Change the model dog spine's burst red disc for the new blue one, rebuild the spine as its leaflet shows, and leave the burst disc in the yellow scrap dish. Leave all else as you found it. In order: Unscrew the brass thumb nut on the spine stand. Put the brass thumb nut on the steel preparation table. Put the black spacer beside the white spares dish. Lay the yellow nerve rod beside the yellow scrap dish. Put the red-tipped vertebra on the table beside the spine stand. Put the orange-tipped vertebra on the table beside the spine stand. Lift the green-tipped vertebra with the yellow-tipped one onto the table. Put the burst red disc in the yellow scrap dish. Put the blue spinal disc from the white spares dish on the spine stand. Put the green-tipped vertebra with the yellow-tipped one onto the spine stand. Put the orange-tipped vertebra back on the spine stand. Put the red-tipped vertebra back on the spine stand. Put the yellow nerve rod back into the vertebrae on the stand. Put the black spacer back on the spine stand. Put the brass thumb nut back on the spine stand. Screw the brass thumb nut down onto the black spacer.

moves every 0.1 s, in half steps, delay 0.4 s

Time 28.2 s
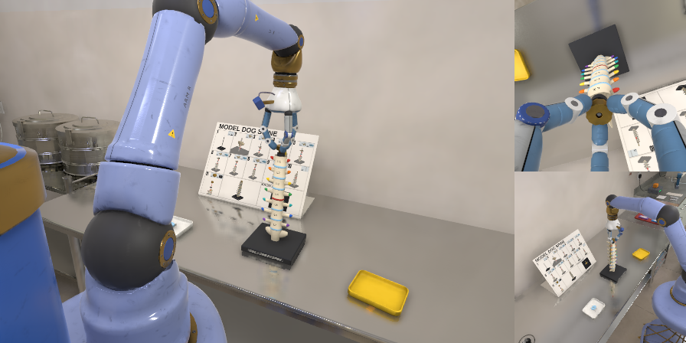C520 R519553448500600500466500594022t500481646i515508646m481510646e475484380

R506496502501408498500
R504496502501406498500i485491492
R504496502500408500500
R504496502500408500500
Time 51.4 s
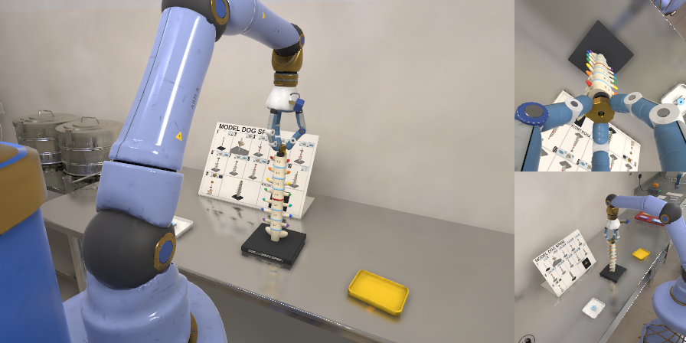C520 R520552449500600500401500514022t500482645i517510646m483510646e479484378

R503496499500428500500t500508496m514493493
R503496499502446501500
R503496499502464501500t500508497i488489493m515494493
R503496499501482498500
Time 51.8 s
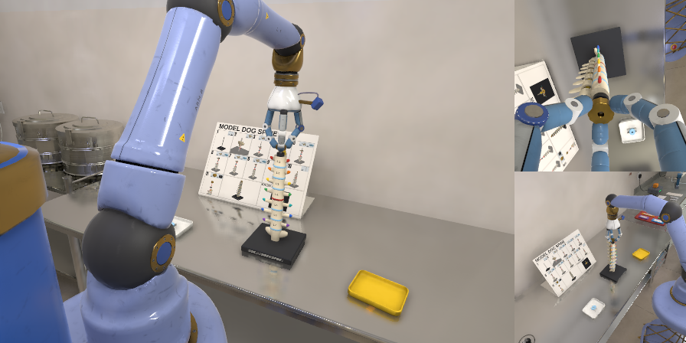C520 R520552449500600499413499451022t500482645i516510646m482510646e481484378

hold
R503496499500500500500
hold
hold
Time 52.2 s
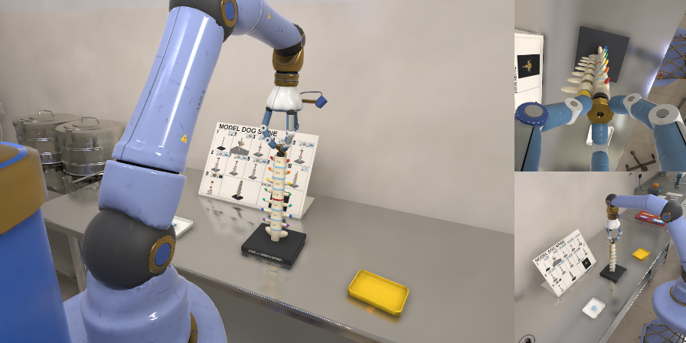C520 R520552449499600500435499424022t500482646i515510646m482510647e482484377

Rt500506497i491492495m512496495
Rt500502499i497497498m504499498
Rt500499500i501500500m499500500
Rt500499500i501501500m499500500
Rt500498500i502501500m499501500
Rt500497500i502501500m499501499
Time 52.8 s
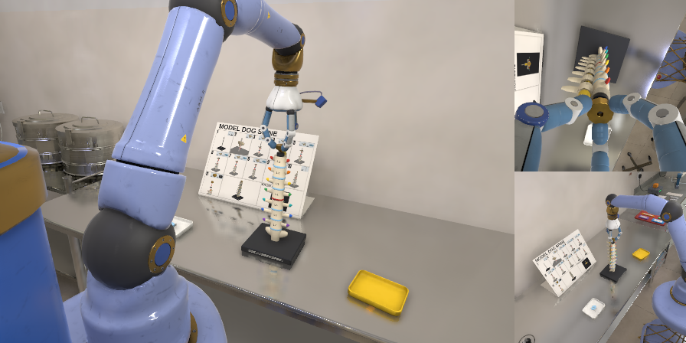C520 R520552449500600499436499423023t500481646i516510646m482510647e482484377

R500500500t500494500i506503500m497502499
Rt500492500i508504500m494504499
Rm495503500
Rm498502500
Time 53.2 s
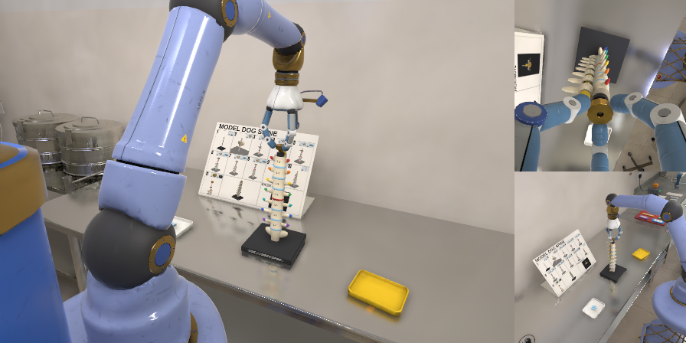C520 R520551449500600500436500423028t500479646i517511647m479512647e482483377

Rt500498500
R500502500i501500500
R500504500500502500500t500499501
R500502500500516500500
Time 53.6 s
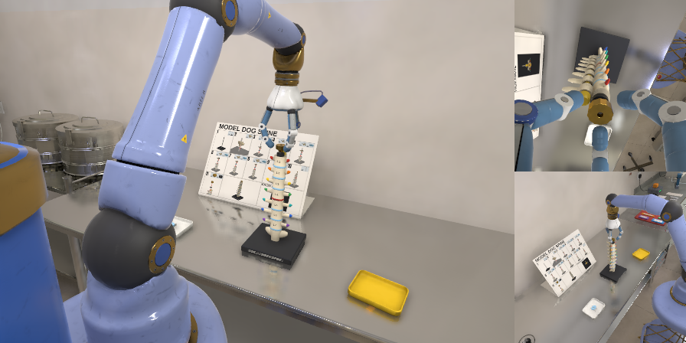C520 R520551449500600499436499423043t500471646i525515647m474515646e482484377

R498500499500534500500
R498500499500560500500
R500500500500580500500
R502500501500596500500
R502498501500604500500
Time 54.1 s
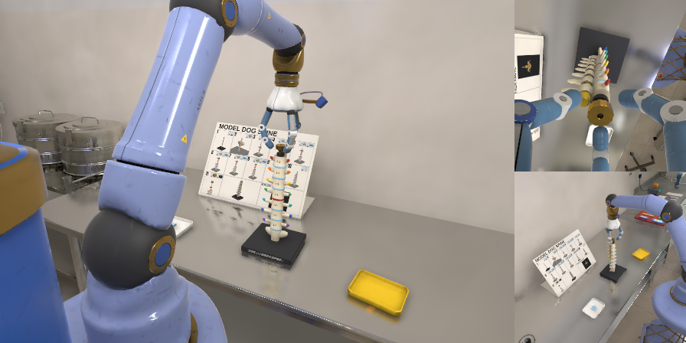C520 R520552449500600499432499426044t500470647i526515647m474515646e482484377

R500498500500606500500
R500498500500608500500
R500500500500608500500
R498500499500608500500
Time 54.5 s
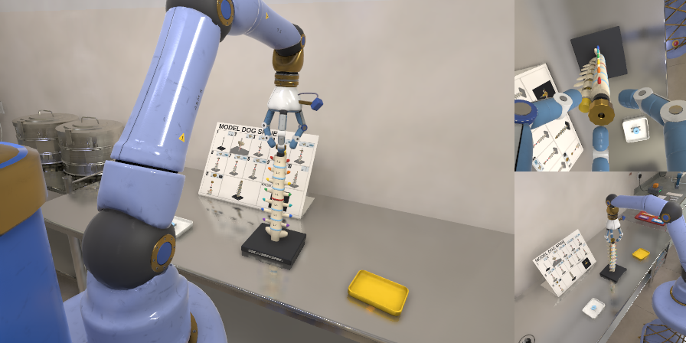C520 R520552449500600500404500472044t500470647i526515647m474515646e480484378

R500500500500608500500
R500498500500606500500e484504513
R500500500500608500500
R500500500500606500500
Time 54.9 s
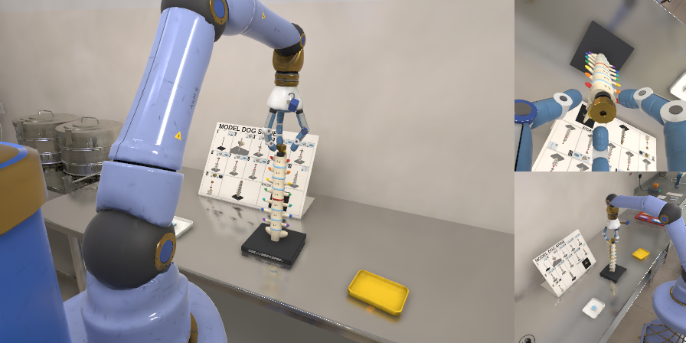C520 R520552449500600500412499547044t500470647i526515647m474515646e478484379

R501500498499608502500
R500500500499606502500
R500500500500608500500
R500500500500608500500
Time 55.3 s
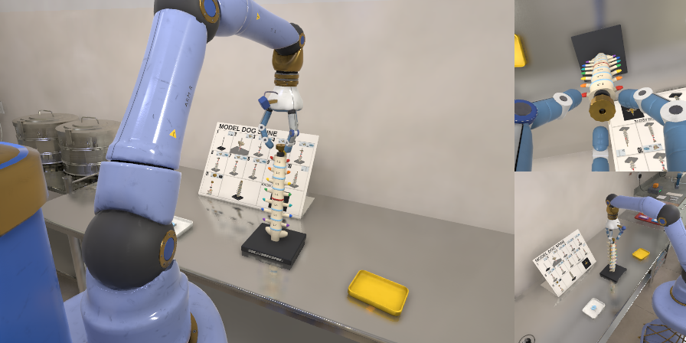C520 R520552448500600501470499595044t500470647i526515647m474515646e475484381

R500500500500606500500
R500500500500608500500e480508515
R500500500500608500500
R500498500500608500500
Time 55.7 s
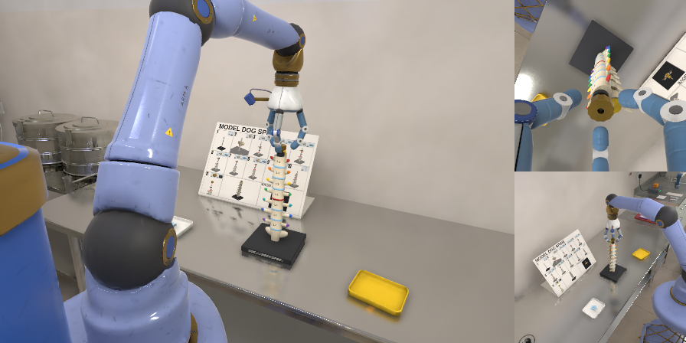C520 R519552448500600500554500584044t500470647i526515647m474515646e472485383

R501498498500608500500
R500500500500608500500
R500500500500608500500
R500500500500606500500
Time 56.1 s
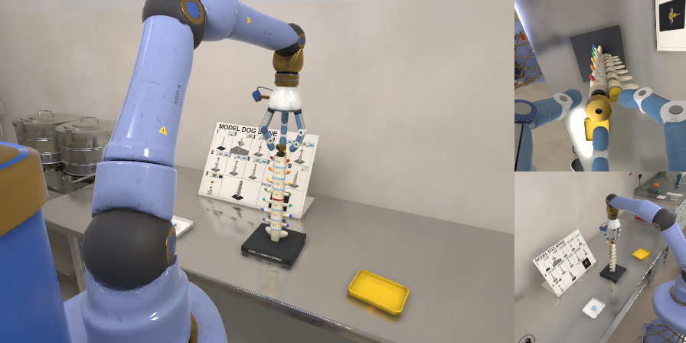C520 R519552448500600500595500531044t500470647i526515647m474515646e469487385

R500500500500608500500
R500500500498606499500e479514519
R500502500498608499500
R500500500500606500500
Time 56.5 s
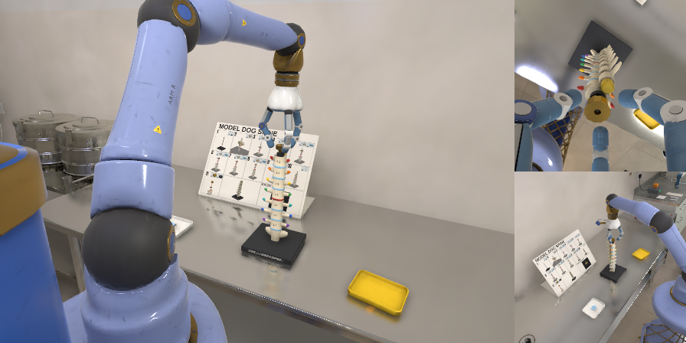C520 R519552449500600500589500455044t500470647i526515647m474515646e466488388

R499500497500600500500
R499500497500590500500
R500500500500570500500
R500500500500550500500
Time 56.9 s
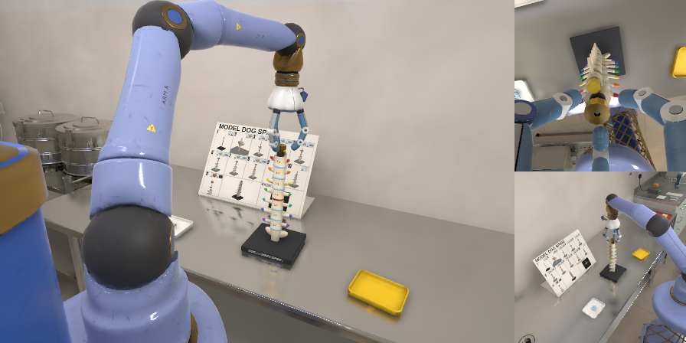C520 R519552449500600499532499405044t500470647i526515647m474515646e462491391

R499500502500526500500
R500500500
hold
hold
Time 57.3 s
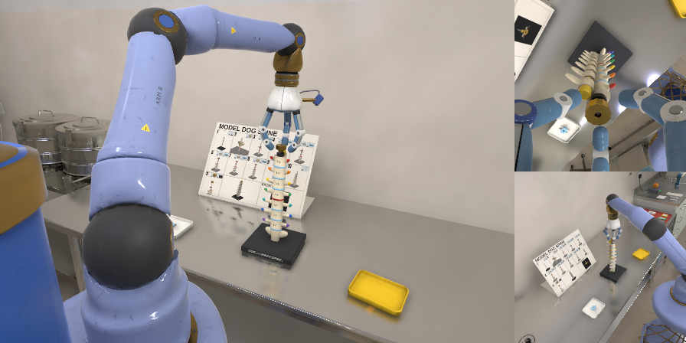C520 R520552449500600500468500405044t500470647i526515647m474515646e459493394

Rt500504500i498498500m502499500
Rt500506500i496497500m504497500
Rt500506500i496498500
Rt500506500i495498500m504498500
